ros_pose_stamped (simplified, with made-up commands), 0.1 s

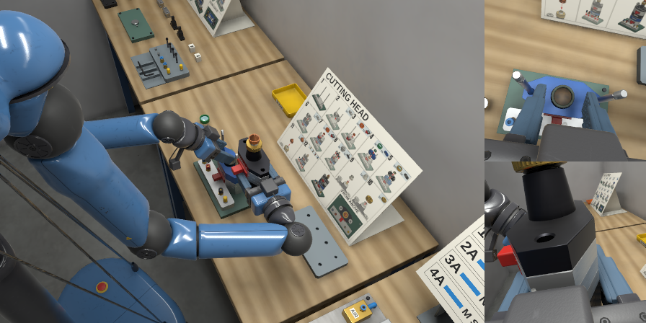R 460 -294 228, 38 92 -2, 92 -38 0, 60. L 496 -167 153, 59 -25 -77, -38 -92 0, 46. Base. Camera -49 -723 1105, 46 41 -79, 67 -74 0
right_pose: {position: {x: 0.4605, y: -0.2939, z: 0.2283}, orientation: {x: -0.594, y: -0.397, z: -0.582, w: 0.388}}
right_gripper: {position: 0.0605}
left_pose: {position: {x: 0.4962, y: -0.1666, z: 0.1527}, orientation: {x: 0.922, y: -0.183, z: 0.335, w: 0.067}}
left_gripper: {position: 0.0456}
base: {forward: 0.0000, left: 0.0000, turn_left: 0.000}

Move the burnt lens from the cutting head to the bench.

right_pose: {position: {x: 0.4597, y: -0.2934, z: 0.2310}, orientation: {x: -0.593, y: -0.397, z: -0.583, w: 0.389}}
right_gripper: {position: 0.0505}
left_pose: {position: {x: 0.5049, y: -0.1696, z: 0.1329}, orientation: {x: 0.922, y: -0.182, z: 0.336, w: 0.067}}
base: {forward: -0.0001, left: 0.0001, turn_left: 0.000}
